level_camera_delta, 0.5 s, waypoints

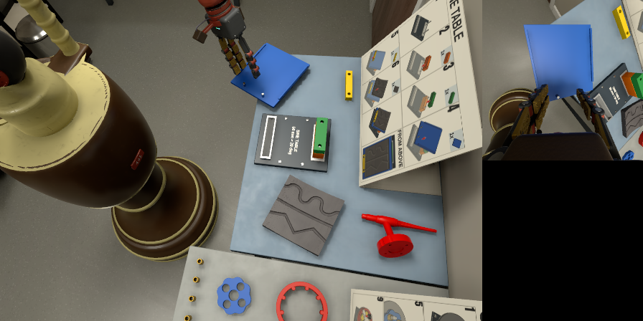R -77 711 608, 25 95 -20, 68 -32 -66, 61. Camera 793, -12 91 41, 99 13 0

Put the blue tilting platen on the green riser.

R478511560461496457466
